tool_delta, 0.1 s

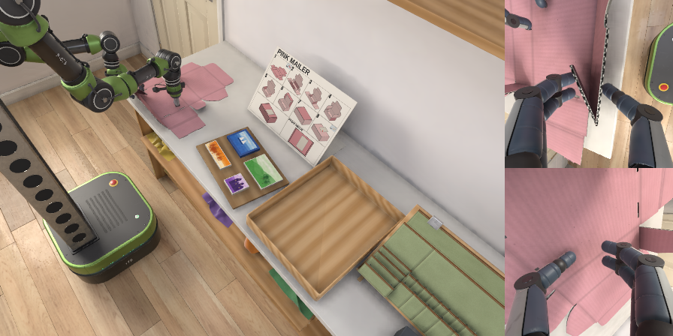R -311 1057 1185, -18 85 49, -31 -52 79, 35, tips 0 -26 145, 12 25 146, -12 25 146. L -479 1050 1201, 50 87 2, -71 42 -56, 35, tips 0 27 146, 12 -26 147, -12 -25 146. Base. Camera 1089, 3 80 60, 100 -4 0

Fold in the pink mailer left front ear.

R503491509499501500527t500473502i500500500m500500500 L501501500500500500493t500495500i500501500m500504501 B500500500
